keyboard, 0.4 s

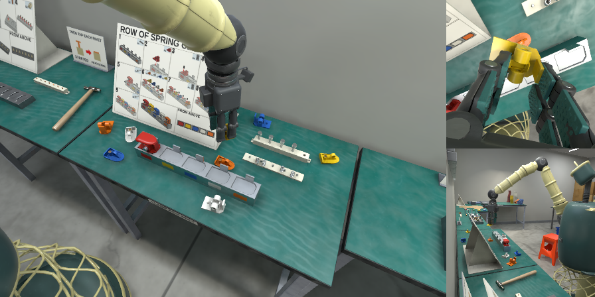R 4 461 450, 1 100 0, 38 -1 -93, 34. Base. Camera 637, 1 77 64, 100 -1 0

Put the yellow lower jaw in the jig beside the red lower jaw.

> a101 f23 s13 q26 x9
